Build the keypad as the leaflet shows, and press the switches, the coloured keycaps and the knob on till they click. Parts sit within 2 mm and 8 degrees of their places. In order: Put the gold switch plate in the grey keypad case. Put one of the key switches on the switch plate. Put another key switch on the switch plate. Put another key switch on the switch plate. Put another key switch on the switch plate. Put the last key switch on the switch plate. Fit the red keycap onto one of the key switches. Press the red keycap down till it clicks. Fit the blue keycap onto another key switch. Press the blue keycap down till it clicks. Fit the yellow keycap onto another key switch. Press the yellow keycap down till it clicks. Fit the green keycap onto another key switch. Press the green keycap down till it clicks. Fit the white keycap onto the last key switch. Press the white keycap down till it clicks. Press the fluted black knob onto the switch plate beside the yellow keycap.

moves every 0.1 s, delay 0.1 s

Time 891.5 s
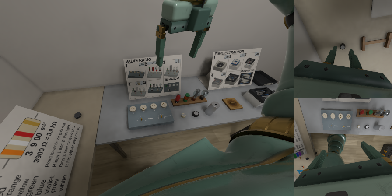C551 R523538320500600500591500541110e591507318 L344640184501600501598499478038e379524165

L500514497
L499517497
L499516498
L500515499
L500512500
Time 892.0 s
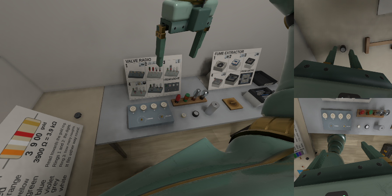C551 R523538320500600500591500541110e591507318 L344647183501600501598499478038e377529167

L501507500
hold
hold
hold
L500499500500500500462
hold
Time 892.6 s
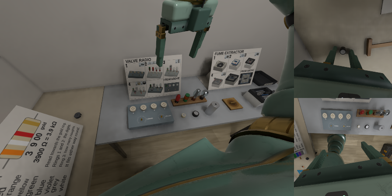C551 R523538320500600500591500541110e591507318 L344650183501600501598499478038e376532169

hold
L500500500
L500496500
L500490500
L500479499
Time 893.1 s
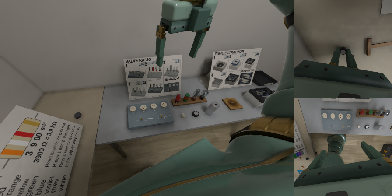C551 R523538320500600500591500541110e591507318 L344649183501600501598499478020e376531168

L500468499
L500462500
L500462500500500500500
L500469500
L500478500
